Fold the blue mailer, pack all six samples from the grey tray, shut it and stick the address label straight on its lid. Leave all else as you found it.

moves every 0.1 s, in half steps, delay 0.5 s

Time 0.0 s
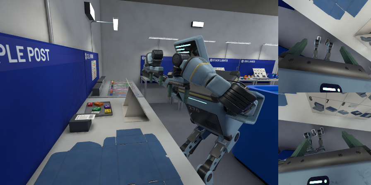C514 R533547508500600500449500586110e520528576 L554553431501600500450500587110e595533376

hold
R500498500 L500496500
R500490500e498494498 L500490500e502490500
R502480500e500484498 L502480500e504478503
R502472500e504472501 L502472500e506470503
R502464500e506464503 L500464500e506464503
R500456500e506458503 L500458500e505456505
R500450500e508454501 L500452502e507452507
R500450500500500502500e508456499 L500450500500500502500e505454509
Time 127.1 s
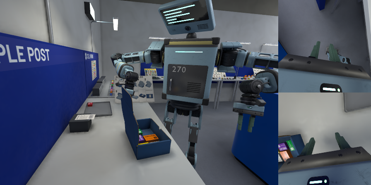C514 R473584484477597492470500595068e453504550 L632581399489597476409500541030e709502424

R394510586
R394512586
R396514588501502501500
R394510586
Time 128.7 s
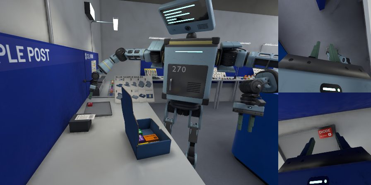C514 R388594555477597493473500596068e460492571 L632581399489597476409500541030e709502424

R500550497
R500554500500502500500
R497546500
R497534500
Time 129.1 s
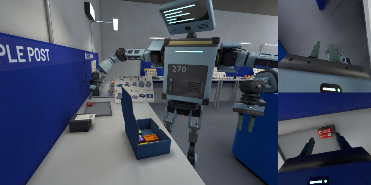C514 R388596555477597493473500596071e459493571 L633581399489597476409500541030e709502424

R499518501
R500506500
hold
R500500500501500501496
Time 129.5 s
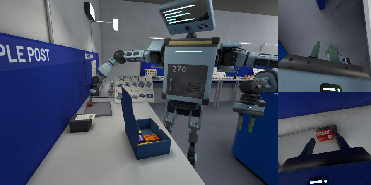C514 R388605554477597494473500596067e457498566 L632581399489597476409500541030e709502424

hold
R500500500500500500496
hold
R500500500500500500496
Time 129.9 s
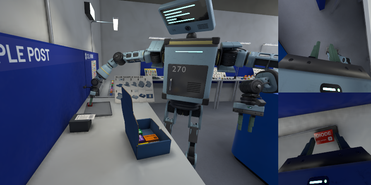C514 R388609555477597494473500596067e456501562 L632581399489597476409500541030e709502424

hold
R500500500500500500496
hold
R500500500500500500506
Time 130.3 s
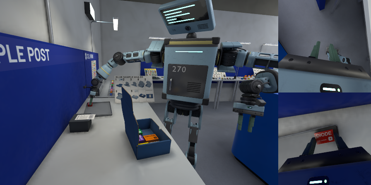C514 R388609555477597494473499596059e456501562 L633581399489597476409500541030e709502424

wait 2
R501482499
R504460499499500499500
R511432494
R519414485
R539424465
R569454436499498499500
R590480415
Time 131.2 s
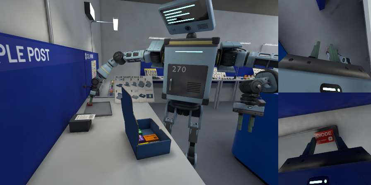C514 R388606554477597494473499596059e456500563 L632581399489597476409500541030e709502424

R596492409e513480516
R597498411e506492506
R596500412499498499500e499498496
R597502411e493506490
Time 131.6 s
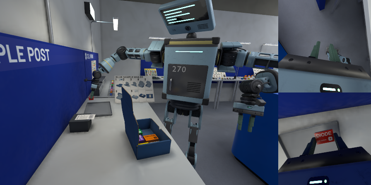C514 R395590549476597494473499596059e461489575 L633581399489597476409500541030e709502424

R596500409
R597498411
R597500413
R596500412
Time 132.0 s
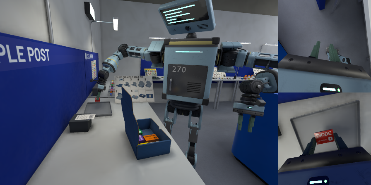C514 R418588527477597494472500596059e464483578 L633582399489597476409500541030e709502424

R596500412501498499500
R594498411
R596498412
R596500412499498499500
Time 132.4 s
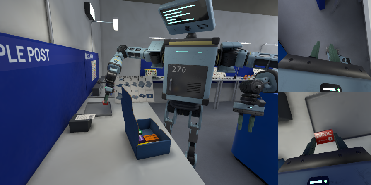C514 R437588511476597493471500596059e462485575 L632581399489597476409500541030e709502424

R596500412e484562404
R596500412
R596496412
R597500413
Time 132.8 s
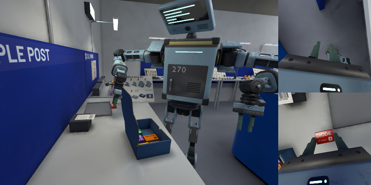C514 R457587491477597493471499596059e456495563 L632581399489597476409500541030e709502424

R596498412500498500500e521556373
R596498412e531542369
R596498412e543532372
R596496412e555528379
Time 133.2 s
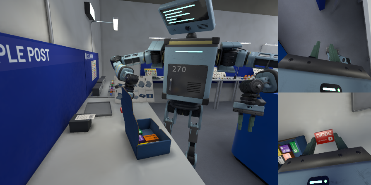C514 R481587470477597493470500595059e453513536 L632581399489597476409500541030e709502424

R594498413500498500500e565528386
R570500437e550518420
R531498472
hold
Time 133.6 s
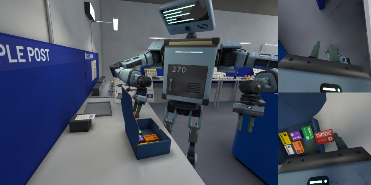C514 R499587453477597493469500595059e457521515 L632581399489597476409500541030e709502424

R499500501
hold
R500524500
R500560500
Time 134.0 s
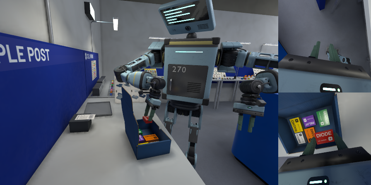C514 R517586437477597493469500595059e470527491 L633582399489597476409500541030e709502424

R499580501
R497580500
R499562499
R500542500
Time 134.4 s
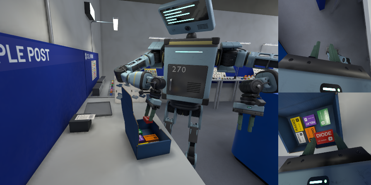C514 R517588438477597492469500595059e470527491 L633581399489597476409500541030e709502424

R500526500e504504499
R500520500500500500514
R500512500500500500509
hold
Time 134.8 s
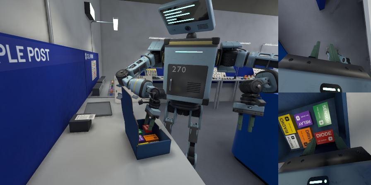C514 R516603438477597493469499595059e473533493 L632581399489597476409500541030e709502424

hold
R500500500
hold
hold
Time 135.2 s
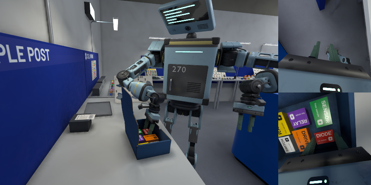C514 R516609438477597493469500595068e474536493 L633581399489597476409500541030e709502424

R500494500
R500470500
R500440500
R501404501
R500380503500496500496e475448491
R499386507500476500500e469440497
R496408513501452501500
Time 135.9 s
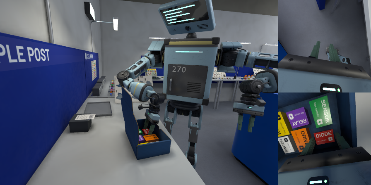C514 R517609438477597493469500595068e474536493 L632581399489597476409500541030e709502424

R493426518501434501496
R493432521499424501500
R494434523499422501496
R494440520501426501500
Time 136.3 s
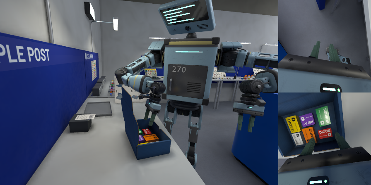C514 R516586438477597491465501594063e468525492 L632581399489597476409500541030e709502424

R496464513501454501496e481466527
R499488504500484500500
hold
hold
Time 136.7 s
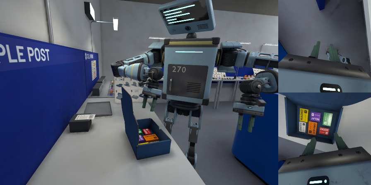C514 R515572441483597481429501570060e462517497 L632581399489597476409500541030e709502424

hold
B501502495
R500500500500500500503 B504506485
B507510473
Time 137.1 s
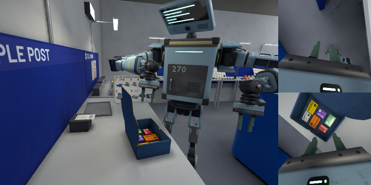C514 R514563444490597476409500541052e458510504 L632581399489597476409500541030e709502424

R503500497500500500495 B510515462
B513519453
B515522444
B517524437
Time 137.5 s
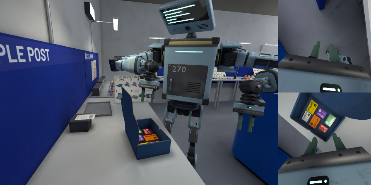C514 R514563445489597476409500542052e458510505 L632581398489597476409500542030e708502421

R498502499 B519526431
B520528426
B521529423
B522529422
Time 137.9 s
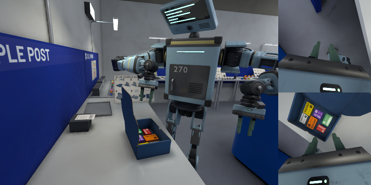C514 R511563447487597477414500551050e462510512 L624581389487597478414500551030e703502405

B522529422
B521528424
B519527428
B518525433
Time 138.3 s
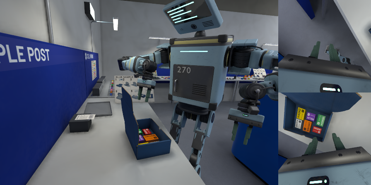C514 R507563453482597481428500570050e475510530 L602581370482597481428500570030e680502363

B516523440
B514520448
B511517457
B508513466
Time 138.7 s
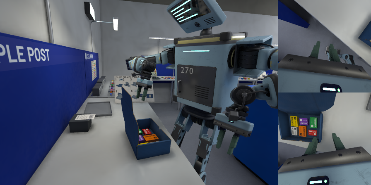C514 R504563460479597485444500583050e487510540 L580581359478597486444500583030e658502339

B506509477
B503504489
hold
hold
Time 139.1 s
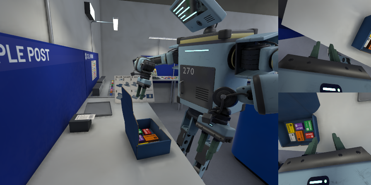C514 R502563466476597489461500592050e501510548 L558582352476597490461500592030e632502319

hold
hold
hold
hold
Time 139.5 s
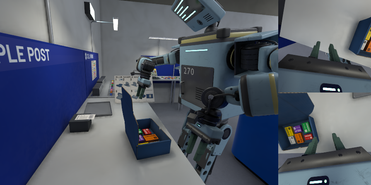C514 R502563468476597491468500595050e507510550 L549582351475597492468500595030e620502312

hold
R490490504496482502500 L488484502520486488520
R478480506490464502500 L476468505540474477500
R472474509488454502500 L464458509551468473500e478496500
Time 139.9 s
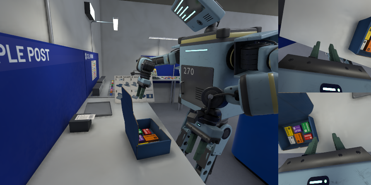C514 R502563468476597491467500595050e506510550 L550581351475597492468500595030e621502312

R470474511488450504500 L462454511557464469500e468504503
R470472511486448504500 L462448511559462467500
R472472511486448504500 L460444511559464467500
R472472509486448504500 L458444511559464467500
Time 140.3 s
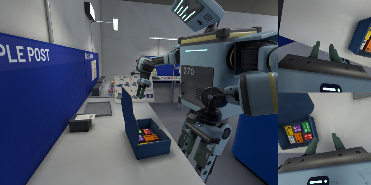C514 R501562469476596487459502591050e509508555 L548579351481598500461493592045e619501312

R472474507488448504500 L458446511559462467500
R474476505488448504500 L458448511559462469500
R476480503488448504500 L460450513559462469495
R474482497488448504500 L458454515559462467500
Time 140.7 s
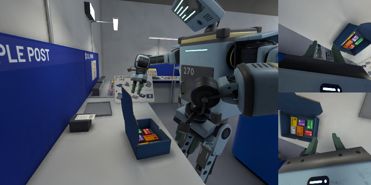C514 R494556471482594469428509569050e515504566 L540569353498592538434470569050e612502313

R472484491486448502500 L454456517557462467500
R463492473488448502500 L433460531557464469500e466544519
R453504451488450504500 L403462552555464471500e451568531
R447514433488454504500e448518417 L387472568555464469500e445588545
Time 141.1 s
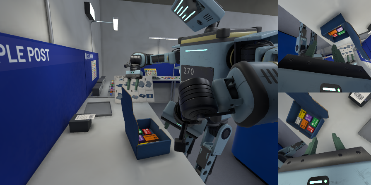C514 R489551472495590456407512535050e518502570 L530557355501566575411466531050e604505315

R450520427490458504500e450518407 L386484576557464469500e451600557
R467514445494470504500 L417492560544472477500e469578549
R487508476498486502500 L465500527520486490500e491538524
hold
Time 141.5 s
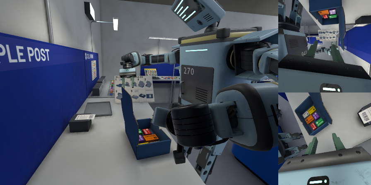C514 R482548468512585449401512496050e512505561 L517547361488530595402483493045e596515319

L502502502
hold
hold
L498500500
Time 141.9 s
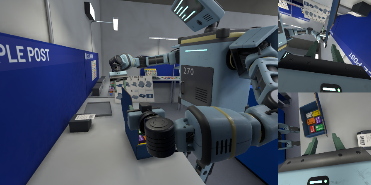C514 R473552456525582448405510470050e505508547 L498544373471501596405508471045e589529327

R500500502
hold
L498500500
hold
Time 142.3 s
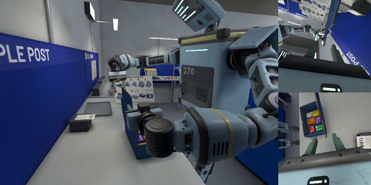C514 R473552455525582448406509468050e504508547 L497544374469500595405509469045e589530328

hold
R508528482500502498500 L491500526500500498500e492514510
R517554466500502498490 L481500548500502496495e485528524
R517560464500500498500 L481502554e485532526
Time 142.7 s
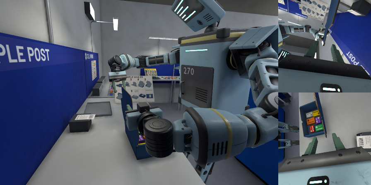C514 R473552455525582448406509468050e504508547 L497544374469500595405509469045e589530328

R511544470500500500486 L485498546500500500489e490526522
R510530480 L491498532e494518518
R508516488500500500470 L494498520500500500470e496512512
R504508496
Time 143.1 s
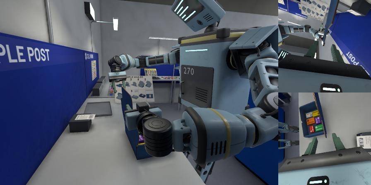C514 R474556453525582448405510469050e504511545 L495544378470500595405510470045e586533331

hold
hold
L500500500500498504500
L506500500494498518500e508516510
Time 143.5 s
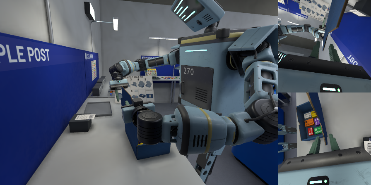C514 R477564447526582448405510469030e504514541 L492544386470500595405511470030e585537334

L512500502489500538500
L520504506481500564500
L526508507476500585500
L528514507472500597500
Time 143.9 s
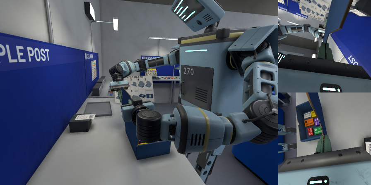C514 R477565447526582448405511469002e504514541 L492544387470500595405511470002e585538335

L526520505470500603500
L522526506470500603500
L518530504470500603500e519532524
L510534502468498605500e513530524
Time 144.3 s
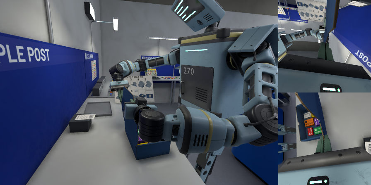C514 R477565447525582448405510469002e504514541 L495544388470501595408473471002e589543337

L504534500468498605500e505528528
L498534498470498601500
L492530496470498597500
L488526494474498589500
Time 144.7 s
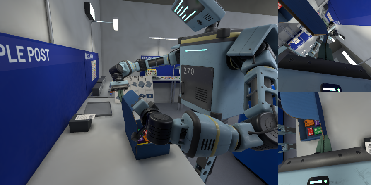C514 R477565447526582448405510469002e504514541 L500548390470501595444419483002e593549341

L488520494478498574500
L490514496485498554500
L494506498493498530500
L502494500506498490500
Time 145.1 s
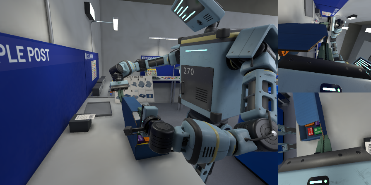C514 R477565447525582448405510469002e504514541 L501556390470500596526404508002e593556348

L510484502517500452500e516494482
L514474502526500423500e519488472
R500500500 L514468502532500407500
L508464502536500401500
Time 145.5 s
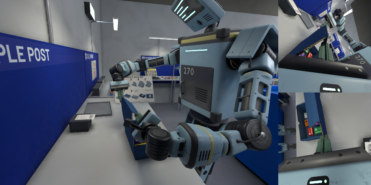C514 R477565447525582448405510469002e504514541 L499561389470501595566428521002e591558352

L504464502536502403500
L500470500528502417500
L498478498523502436514
L498488498515502464500
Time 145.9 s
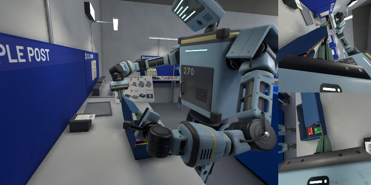C514 R477565447526582448405510469002e504514541 L501557390469502595531406512002e594555347

L500496500
hold
L502498494
L511494454500500498500e510482478
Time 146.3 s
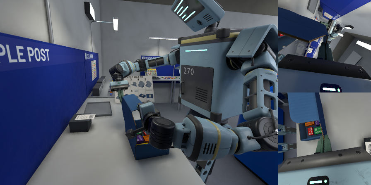C514 R477565447526581448405510469002e504514541 L501550390469501595466406490003e594551342

L520490416498502500514
L520490422484514520500
L511492452471528543500
L501494470463536555500
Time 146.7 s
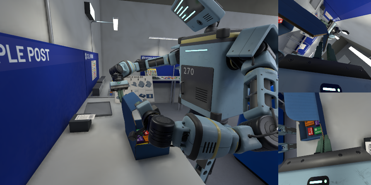C514 R477565447526581448405510469002e504514541 L501549390470500595457411486016e594551342

L499496474461538559500
L499496474459538559500
L497500476459538559520
L496502480459538559500
